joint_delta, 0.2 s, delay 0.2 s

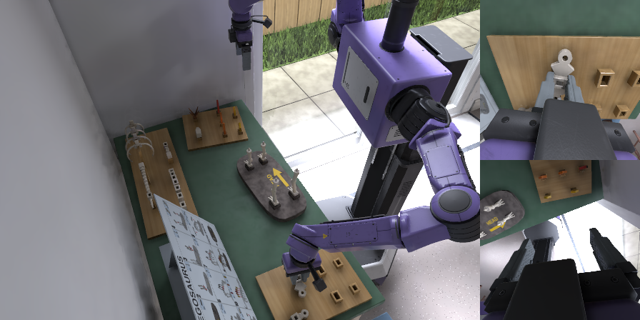R joints 170 -19 -18 115 45 -74 -6, 429 -290 1114, 0 0 -100, 0 -100 0, 94. L joints 112 75 40 104 -72 -71 -44, 439 418 822, 0 0 -100, -100 1 0, 21. Torso joints 769. Base. Camera 661 829 1822, -12 -67 -74, -98 22 -4

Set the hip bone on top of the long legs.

L521511501511510473509479
